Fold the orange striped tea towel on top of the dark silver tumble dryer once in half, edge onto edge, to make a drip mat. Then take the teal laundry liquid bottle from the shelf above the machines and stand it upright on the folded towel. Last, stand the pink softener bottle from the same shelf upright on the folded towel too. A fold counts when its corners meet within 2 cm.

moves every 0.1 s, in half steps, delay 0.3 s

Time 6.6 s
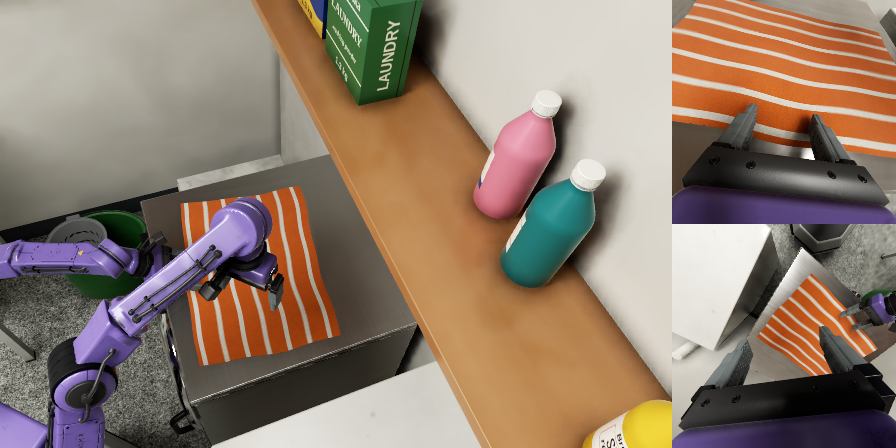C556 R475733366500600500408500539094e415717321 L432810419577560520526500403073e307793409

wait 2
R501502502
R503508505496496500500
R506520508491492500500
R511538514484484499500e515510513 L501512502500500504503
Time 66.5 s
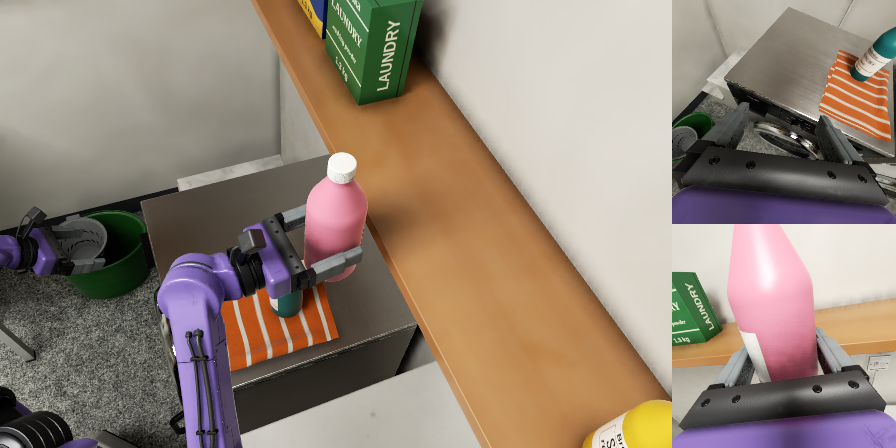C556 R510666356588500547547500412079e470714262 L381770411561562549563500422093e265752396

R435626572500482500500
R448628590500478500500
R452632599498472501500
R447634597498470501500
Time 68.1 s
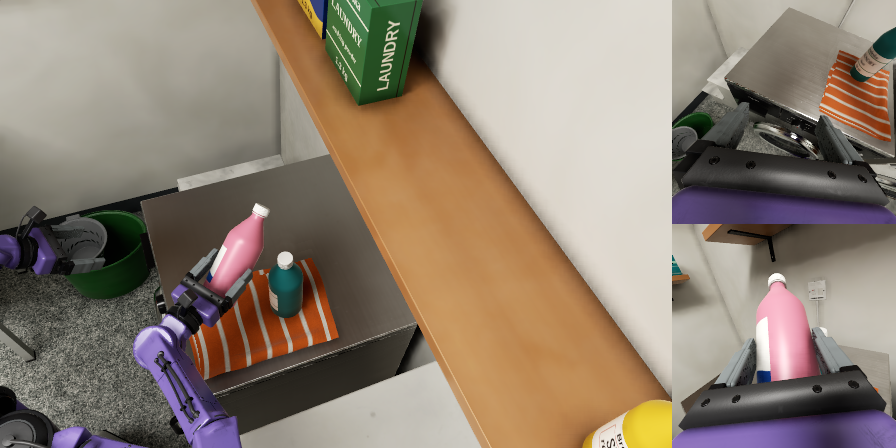C556 R461754392550500587587500450076e475720280 L381770411561562549563500422093e265752396

R496624500
R496618497
R498602496
R497582499
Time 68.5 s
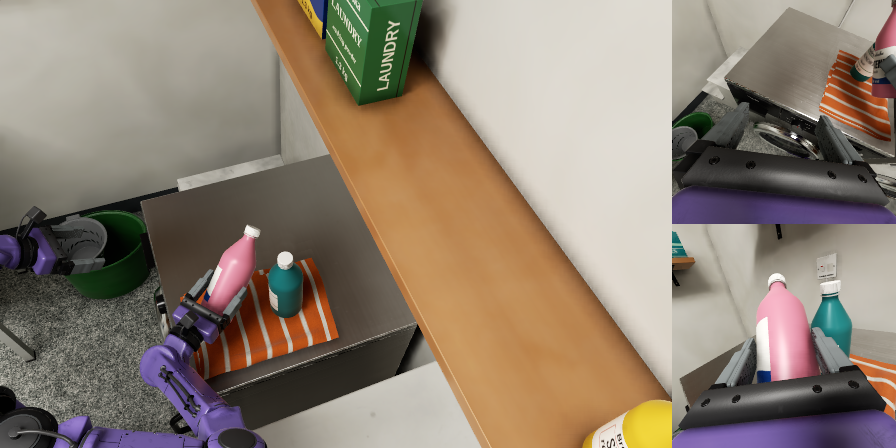C556 R458777393547500588588500453075e475727292 L381770411561562549563500422093e265752396

R497556499
R497536499
hold
R502528495
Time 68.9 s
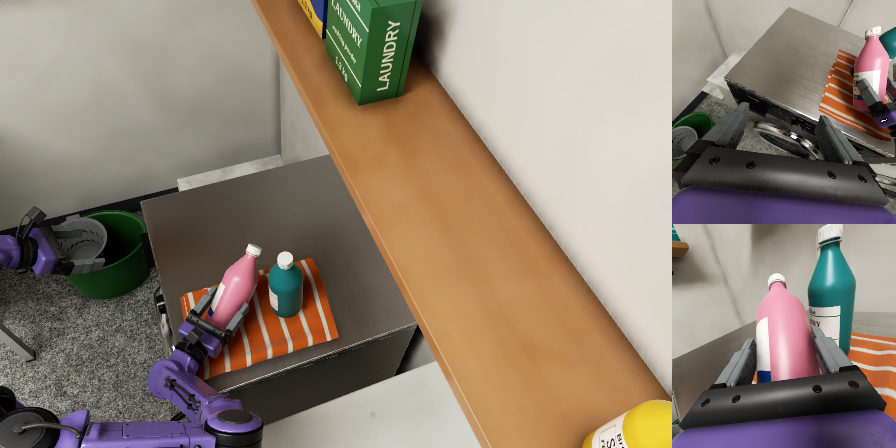C556 R458791393547500588588500453075e473733300 L381770411561562549563500422093e265752396

R503528496
hold
hold
R502520495
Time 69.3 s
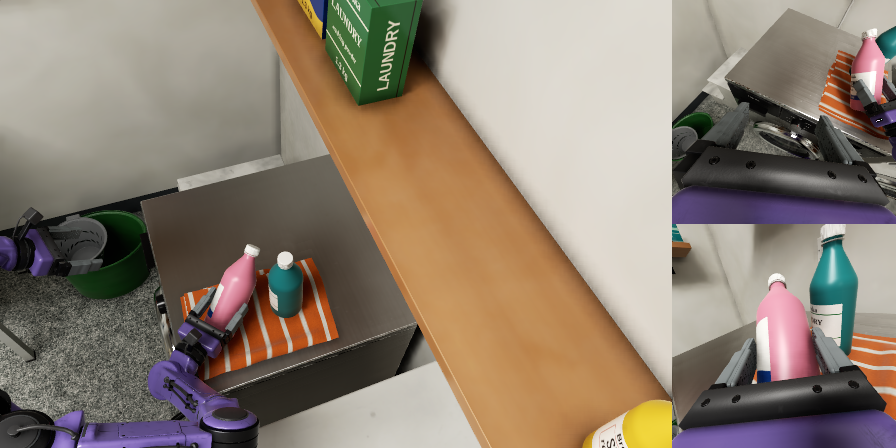C556 R458791393547499588588499453076e473734300 L380770410561561549563500422093e265752396

R500512496
R500506496
R500502496
R498498496
hold
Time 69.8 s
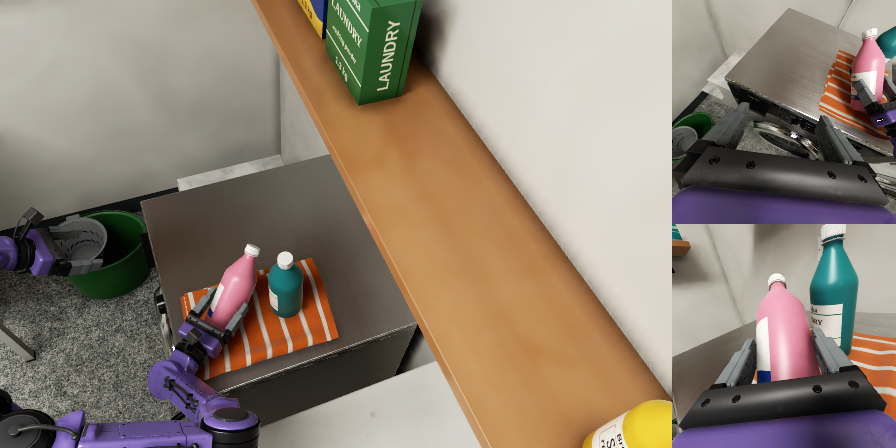C556 R458791393547500588588499453076e473733300 L380770410561562549563500422093e265752396

hold
R499498498
hold
hold
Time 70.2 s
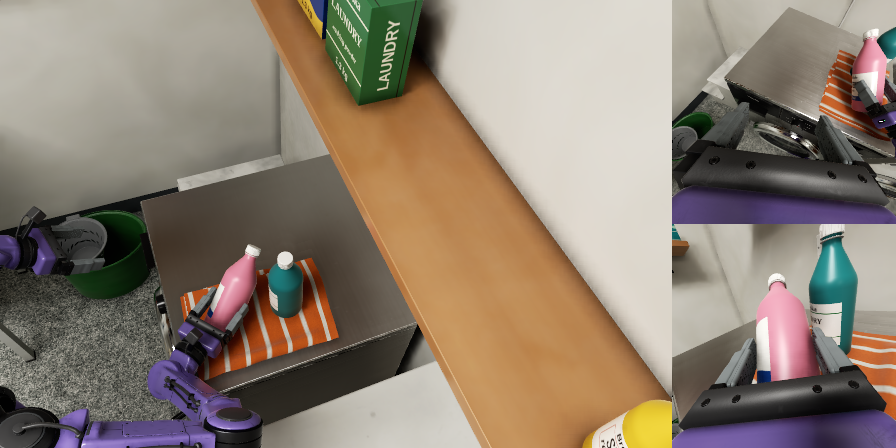C556 R458791393547500588588500453076e473733300 L381770411561562549563500422093e265752396

R497498495
R495496489
R489494483
R488492479
R486490476
R484490472
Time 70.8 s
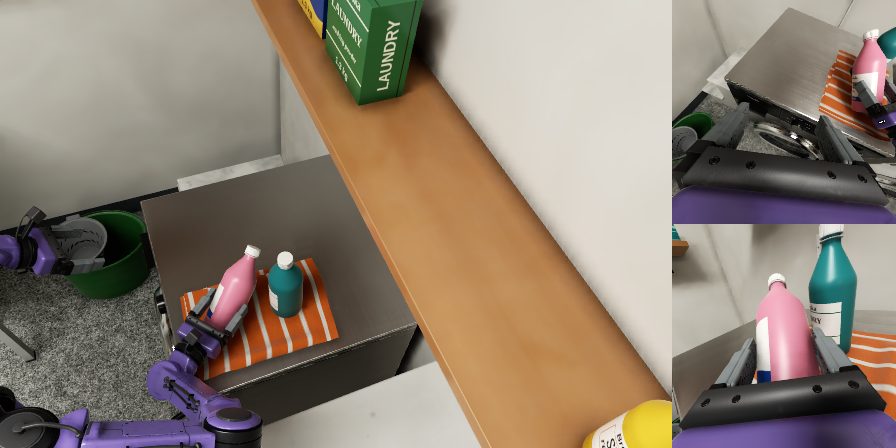C556 R457791392547500588588500453076e473733299 L381770411561562549563500422093e265752396

R484490472
R484492477
R490494485
hold
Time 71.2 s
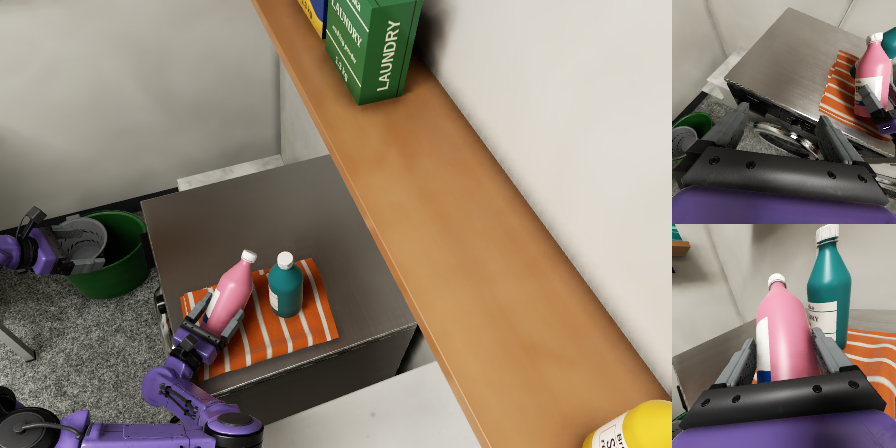C556 R455791388547501588588500453076e473733296 L381770411561562549563500422093e265752396

R498496496
Re499506494
hold
hold
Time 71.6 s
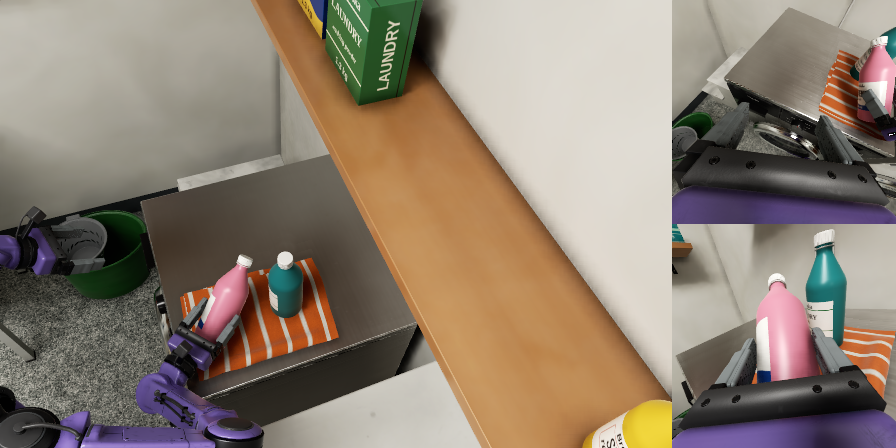C556 R454790385547500588588500453076e473733295 L381770411561562549563500422093e265752396

hold
hold
hold
hold
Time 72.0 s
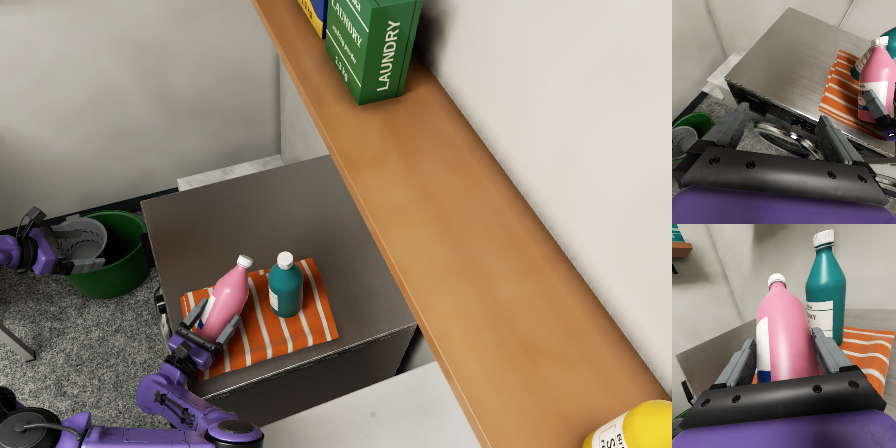C556 R454790385547500588588500453076e474733295 L381770411561562549563500422093e265752396

R500498500
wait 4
R497486499 L513498500494502496500
R496476500502498499500 L530496503486506494496
R493476503502494499500 L552494506478508491500
R489482505502490499500 L564494509472510487494e539500512
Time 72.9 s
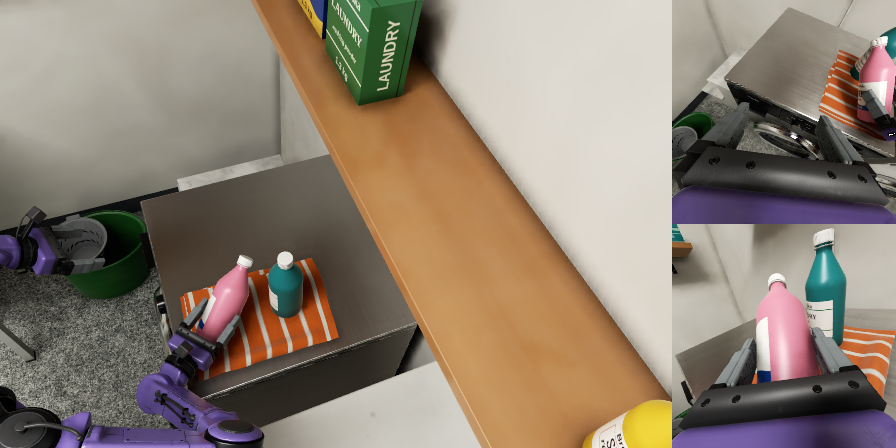C556 R454790385547500588588500453076e474733295 L381770411561562549563500422093e266752396

R487490506502486499500 L573492509471512485500e545502511
R486494507502486499500 L576492510468512484497e547504510
R483494506502486499500 L575490508468512484500e550502511
R483496506504486498500 L575488508467512483497e550500511
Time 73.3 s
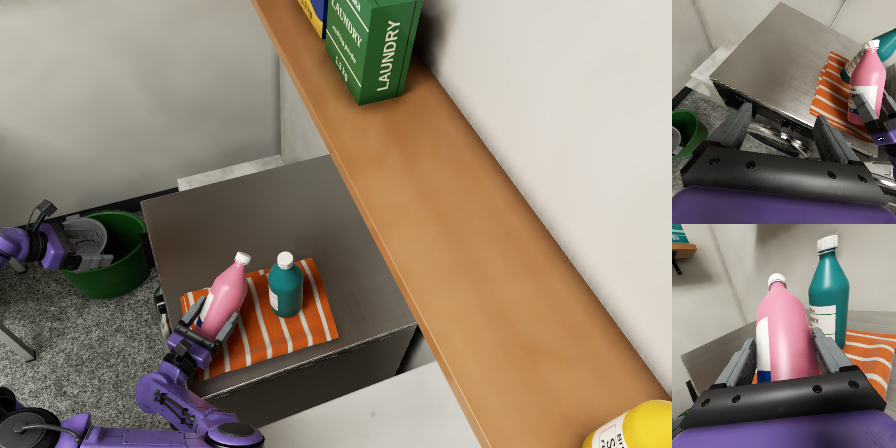C556 R453788386544501590590500456076e474731293 L389770412567564539559487420086e272752399

R483494506504486498500 L575488508467512483500e551500509
R485496505502486499500 L576488510467512483497e554500507
R485494505502486499500 L576488510467512483500e558500505
R485494505502486499500 L574488511468512484497e561502502
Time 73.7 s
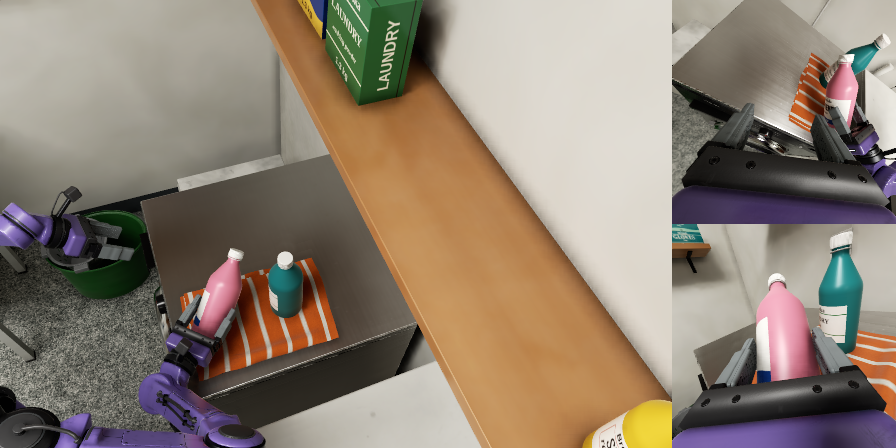C556 R450787387536500593593500464076e474731292 L402768414574563522552467421080e280752401

R485494505502486499500 L573488509468512484500e564502500
R485494505502486499500 L573486509468512484500e567502496
R483494506502484499500 L573486509470512484500e568502494
R483494506502484499500 L569486509470512484496e569502491
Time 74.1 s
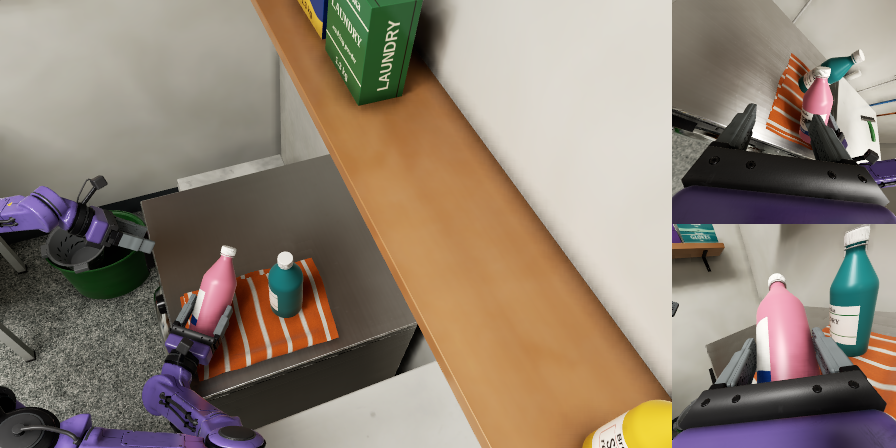C556 R448787388528500596596500472076e474730291 L415767416581559505542448426074e290752401

R483494506502486499500 L557488508475510485500e562502490
R485496505502486499500 L546490507480508490500
R485494505502486499500 L526494503
R487494504502488499500 L512496501494502496500
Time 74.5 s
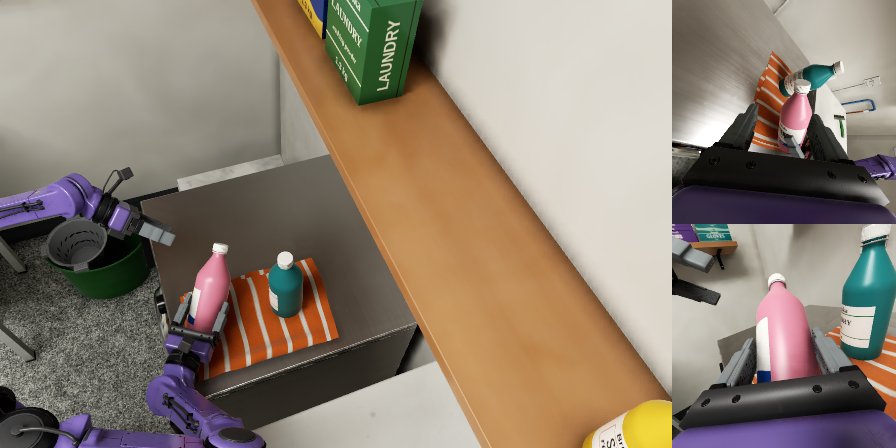C556 R445787389519500598598500481076e475729290 L427765417586551489532432434070e301752400

R490494503502492499500
hold
hold
R497496499
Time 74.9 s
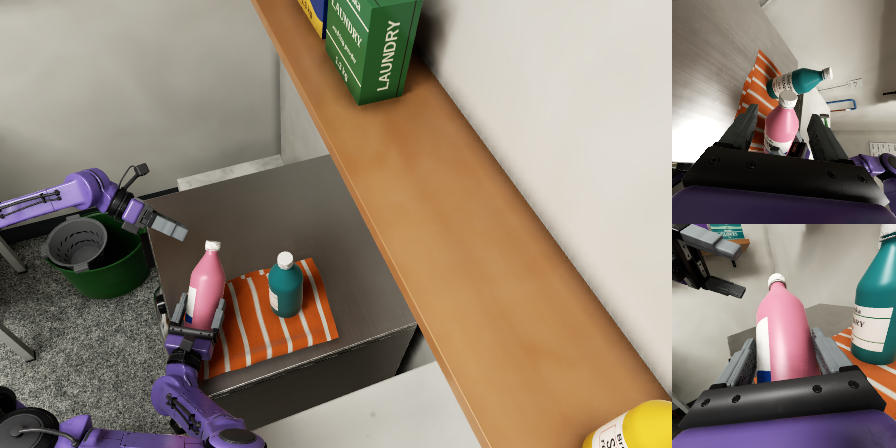C556 R443787390512500599599500488076e475728290 L432764418587547483528426438070e306752400

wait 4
L496498497
hold
L496498497
hold
